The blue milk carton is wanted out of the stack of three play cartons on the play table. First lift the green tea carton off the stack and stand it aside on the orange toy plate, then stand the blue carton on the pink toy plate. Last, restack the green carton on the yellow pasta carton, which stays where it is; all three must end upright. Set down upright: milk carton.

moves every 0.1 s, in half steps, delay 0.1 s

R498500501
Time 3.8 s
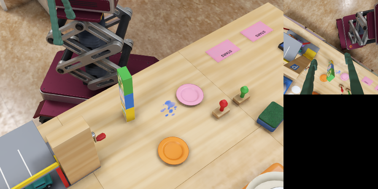C553 R442649420499600500517500599096e444542497

R501502497500498500500
R511504494499494503500
R524508489498488507500
R538514487499482509500
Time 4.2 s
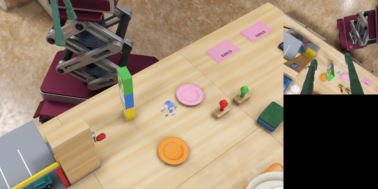C553 R444650419498600500514501599096e445542496

R548518481498476511500
R557522476496472514500
R563526476497470516500
R567528474498468518500
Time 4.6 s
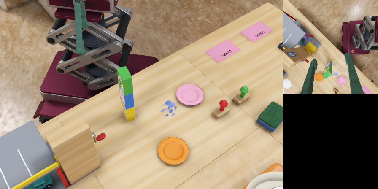C553 R456655415488599497494503600096e451545493

R565530473495468517500
R565530473495468517500
R560530477496470514500
R557530476496472514500
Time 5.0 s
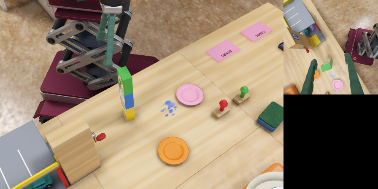C553 R471661408477597491470502595096e461549487

R546528480498476511500
R535528486497480510500
R522526490498486505500
R513522493499492503500
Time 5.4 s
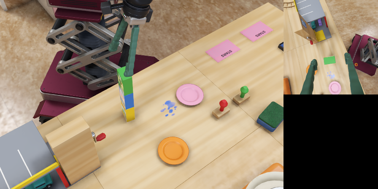C553 R481668404471594485454500589096e470555483

R505512496498496501500
hold
hold
hold
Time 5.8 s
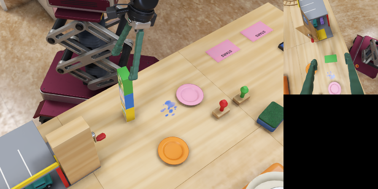C553 R483670404470594483452500588096e472557481

hold
hold
hold
R494500500
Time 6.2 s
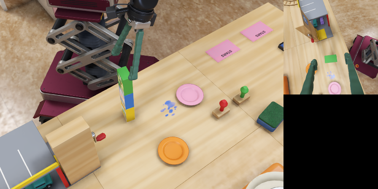C553 R482670404470594483452500588096e472557482

hold
hold
R498498501
hold
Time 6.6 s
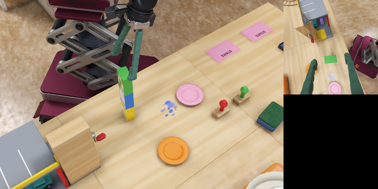C553 R482670404470594483452500588096e472556482

R498500501
R497510499500504500500
R497522497501506502500
R497540497501508502500
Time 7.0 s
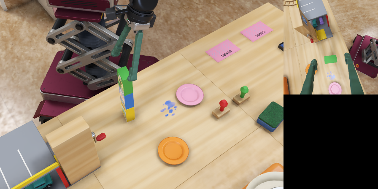C553 R482672404470594484454500589096e473557481

R495550498500510500500
R492552496
R492544496
R493532498499502498500
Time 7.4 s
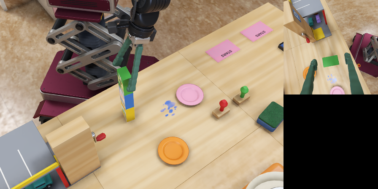C553 R481682403468594486458499591096e476562476

R494520500
R496508499
R498502501
hold
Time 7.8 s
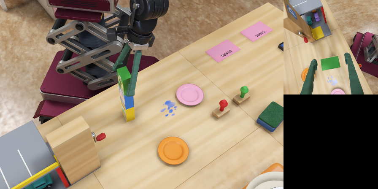C553 R481686402469594486459500591096e477565474

hold
R498498501500500500460
R498498501500500500460
R498498501500500500460
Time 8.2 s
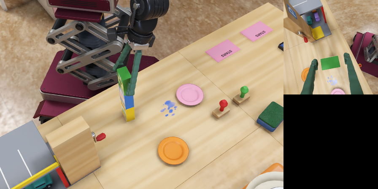C553 R481686403469594486459500591082e477565474

hold
hold
R496500499
hold
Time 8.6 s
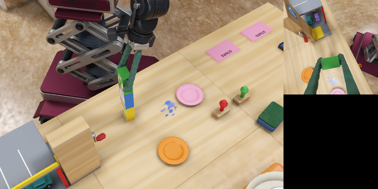C553 R481686403469594486459500591053e477565474

hold
R498498501
R498486501
R499472498500498500500
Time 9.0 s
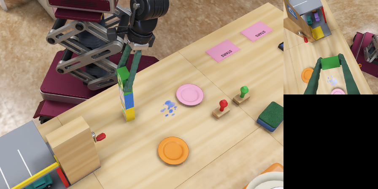C553 R481686403469594486459500591054e477565474

R507460491500492500500
R519458481500486500500
R536474464500476500500
R550492449500468500500
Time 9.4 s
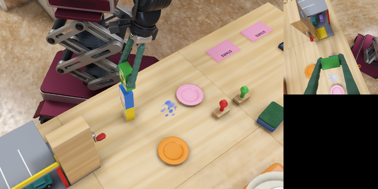C553 R484678399470594483452500588053e476562476

R556510442500464500500
R560522441500462500500
R559532443499464498500
R559540443497462499500
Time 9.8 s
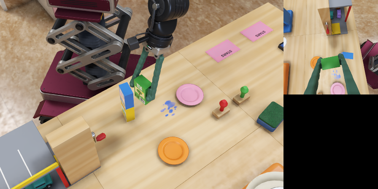C553 R497681387475594477430499572053e478569470

R557550444497462499500
R555558445497462499500
R552568448497464499500
R549578451499464498500
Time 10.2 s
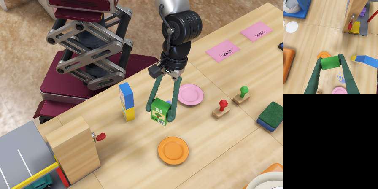C553 R510693374482594471413498550053e481582460

R539580461499470496500
R528578471497476497500
R517568483497484499500
R510556492497490499500
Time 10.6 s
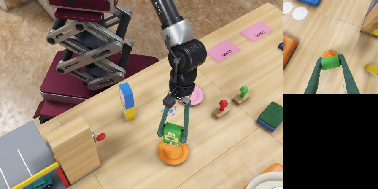C553 R518710366488594468405499531053e484599452

R503540497497494499500
R500526500499496498500
R498512501
R496504501
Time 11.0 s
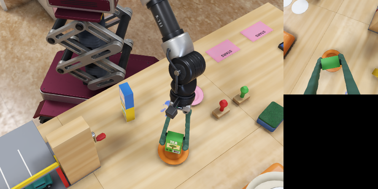C553 R519718365490594467404499527053e485606450

hold
hold
R497500503
R497504503
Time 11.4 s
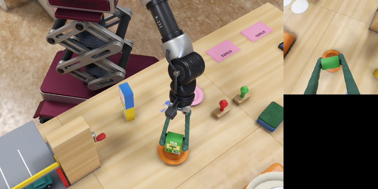C553 R519719365490594467404500527053e485607450

R499508503
R499512503
R496510501
R496508501
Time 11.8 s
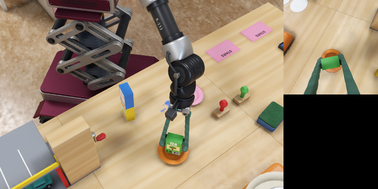C553 R519721365490594467404500527053e485608449

R498508501
R498506501
R497504503
R497502503
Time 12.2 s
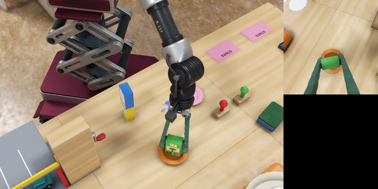C553 R519723365490594467404500527053e485609449

R498502501
R498504501
R497498503
R497498503
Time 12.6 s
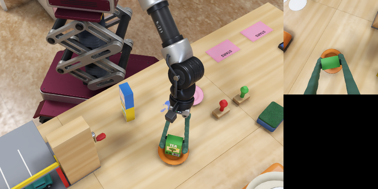C553 R519723365490594467404500527054e485610449

hold
hold
hold
hold
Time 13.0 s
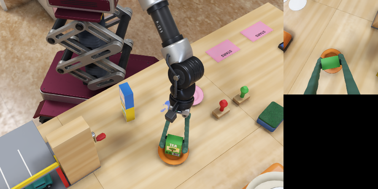C553 R519723365490594467404500527054e485610449

R496498501500500500540
R496498501500500500540
R498498501500500500540
hold
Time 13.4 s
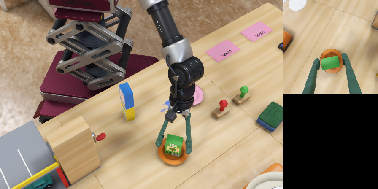C553 R519723365490594467404499527091e485610449

hold
hold
R496486501
R496470501
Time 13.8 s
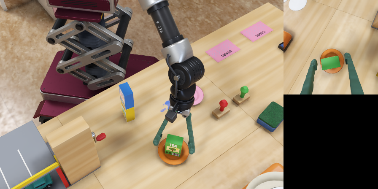C553 R519723365490594467404499527096e485610449

R495446504499502498500
R494426506501506497500
R489410510503510497500
R483400517505512496500
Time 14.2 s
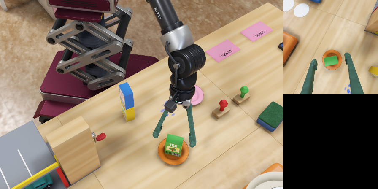C553 R519710366491594468405501530096e484602451

R474396524507516495500
R470398530509520495500
R464402536509524495500
R458406542511528494500
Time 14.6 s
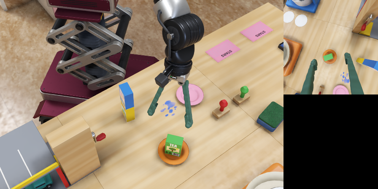C553 R514688371491596473409503542096e478586456

R449412548512532492500
R445424553512534492500
R441440557514534491500
R441452561514534491500
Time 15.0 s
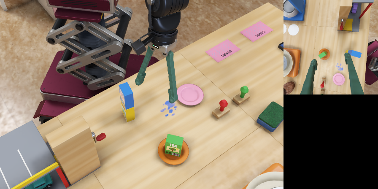C553 R504670382491598481422505563096e469570464

R435472563514536491500
R437494562514536491500
R441526557514534491500
R446556551512532492500
